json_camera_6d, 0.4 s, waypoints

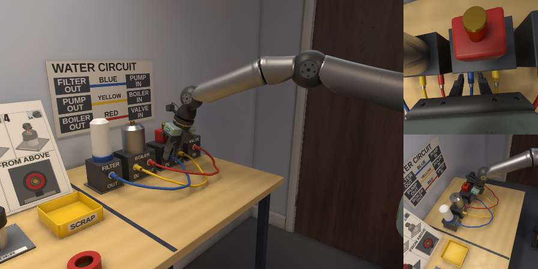R -111 73 985, -35 86 36, 66 -4 75, 32. Camera 386, 0 -97 -26
{"arm": {"position": [-0.111, 0.073, 0.985], "rotation": [-0.667, -0.502, 0.551, 0.656, -0.044, 0.754], "gripper": 0.032}}

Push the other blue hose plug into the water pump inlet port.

{"arm": {"position": [-0.082, 0.022, 0.934], "rotation": [-0.675, -0.542, 0.500, 0.658, -0.138, 0.740], "gripper": 0.032}}
